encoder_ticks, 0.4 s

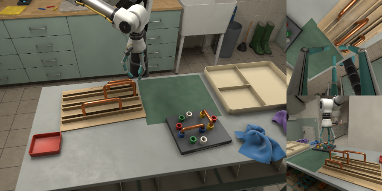R joints 44 125 -56 125 -74 69 36, 241 -473 160, 1 0 -100, -87 50 -1, 36, tips 0 -24 199, 21 12 199, -21 12 200. Torso joints 374. Base. Camera 647 -1203 814, -33 65 -69, 89 46 1
2548,3467,1407,3476,1205,2835,2454,36,0,-24,199,21,12,199,-21,12,200,374,0,0,2048

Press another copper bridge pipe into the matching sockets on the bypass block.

2619,3659,1204,3585,1195,2726,2526,36,0,-24,199,21,12,199,-21,12,199,374,0,0,2048
